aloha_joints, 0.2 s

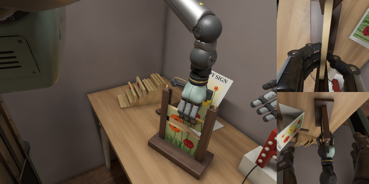R joints 104 13 -142 53 -33 75 -63, 627 -113 1130, -38 48 -79, -78 -62 0, 126, tips 0 -75 145, 23 74 147, 0 74 147, -23 74 147. L joints 93 9 -120 90 -60 3 22, 504 28 974, 0 0 -100, 86 51 0, 7, tips 0 14 145, 23 -10 147, 0 -10 147, -23 -10 147. Torso joints 907. Base. Camera 173 -411 1399, 24 82 -53, 96 -28 0
[1.627, 0.153, -2.102, 1.567, -1.046, 0.057, 0.382, 0.06, 0.000, 0.014, 0.145, 0.023, -0.010, 0.147, 0.000, -0.010, 0.147, -0.023, -0.010, 0.147, 1.814, 0.226, -2.485, 0.933, -0.582, 1.317, -1.096, 1.00, 0.000, -0.075, 0.145, 0.023, 0.074, 0.147, 0.000, 0.074, 0.147, -0.023, 0.074, 0.147, 0.907, 0.000, 0.000, 0.000]

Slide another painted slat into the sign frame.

[1.615, 0.149, -2.108, 1.553, -1.039, 0.052, 0.374, 0.00, 0.000, 0.001, 0.139, 0.023, -0.002, 0.144, 0.000, -0.004, 0.144, -0.023, -0.004, 0.144, 1.813, 0.226, -2.485, 0.932, -0.582, 1.317, -1.096, 1.00, 0.000, -0.075, 0.145, 0.023, 0.074, 0.147, 0.000, 0.074, 0.147, -0.023, 0.074, 0.147, 0.907, 0.000, 0.000, 0.000]
